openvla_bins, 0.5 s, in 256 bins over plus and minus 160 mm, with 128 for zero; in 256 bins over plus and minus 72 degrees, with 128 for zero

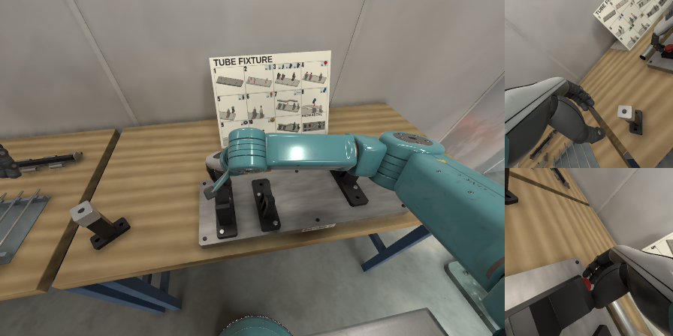R -84 45 527, 0 66 75, -61 -60 52, 27, tips 14 25 124, 22 69 125, 4 66 125. L -409 29 295, 0 66 75, 0 75 -66, 47, tips 15 -16 125, 24 -77 126, 6 -78 125. Base. Camera 1337, 0 -67 -75

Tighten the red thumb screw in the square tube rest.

129 128 129 128 128 128 89 128 127 128 128 128 128 129 130 128 128 128 128 128 128 128 126 128 128 128 128 128 128 128 128 128 128 128 128
